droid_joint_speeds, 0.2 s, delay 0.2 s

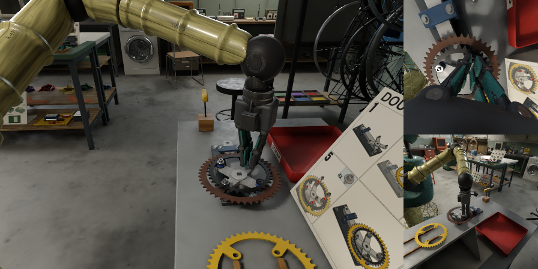R joints 121 -20 -74 113 65 -76 92, 576 -538 965, 0 0 -100, 4 -100 0, 8. Torso joints 505. Base. Camera 75 -714 1312, 74 47 -48, 53 -85 0

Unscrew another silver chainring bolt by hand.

[0.26, 0.15, 0.30, -0.08, -0.25, 0.24, -1.91, 0.94, -0.002, 0.000, 0.000, 0.00]
